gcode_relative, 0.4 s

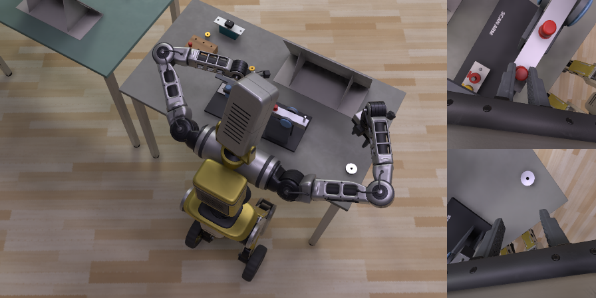R 379 -360 275, 0 0 -100, -50 -87 -1, 54. L 370 71 229, 16 -39 -91, -93 -37 0, 18. Base. Camera -574 -327 1826, 38 23 -90, 50 -86 -1

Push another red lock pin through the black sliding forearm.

T2 G91 G1 X0.0 Y0.0 Z0.0 A0.0 B0.0 C0.0 S38.4
